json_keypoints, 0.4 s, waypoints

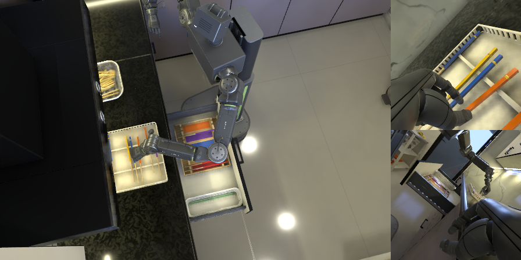R 203 -392 217, 9 33 -94, 25 91 34, 1, tips 19 27 105, 18 52 106, 4 29 64, -7 28 54, -17 30 50. L 586 234 246, -3 1 -100, -95 30 3, 1, tips 19 -27 105, 18 -52 106, 5 -29 64, -8 -28 55, -17 -30 49. Base. Camera 507 748 1847, -14 -30 -94, -90 44 -1
{"right": {"points": [191.6, -431.4, 330.1, 200.0, -401.1, 213.9, 205.2, -382.0, 221.1], "thumb": [19.2, 26.7, 104.5], "index": [17.8, 52.1, 105.5], "middle": [4.4, 28.7, 64.5], "ring": [-7.4, 28.0, 54.4], "little": [-16.8, 29.6, 49.5]}, "left": {"points": [590.2, 232.9, 366.0, 576.2, 237.1, 246.5, 596.3, 230.8, 245.7], "thumb": [19.2, -26.9, 104.8], "index": [17.9, -52.4, 105.6], "middle": [4.5, -28.9, 64.2], "ring": [-7.6, -28.0, 55.0], "little": [-17.0, -29.7, 49.4]}, "base": [0.0, 0.0, 0.000]}

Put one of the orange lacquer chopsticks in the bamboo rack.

{"right": {"points": [191.7, -431.4, 330.1, 200.2, -401.1, 213.8, 205.4, -382.1, 221.0], "thumb": [19.1, 26.9, 104.5], "index": [17.6, 52.5, 105.5], "middle": [4.4, 28.7, 64.4], "ring": [-7.5, 28.2, 54.9], "little": [-16.3, 29.4, 49.8]}, "left": {"points": [593.3, 233.3, 343.1, 578.8, 237.3, 223.6, 599.0, 231.1, 222.8], "thumb": [19.3, -26.5, 105.1], "index": [17.9, -53.2, 105.6], "middle": [4.5, -28.8, 64.1], "ring": [-8.3, -28.4, 55.2], "little": [-16.6, -29.8, 49.3]}, "base": [-0.1, -0.1, 0.000]}
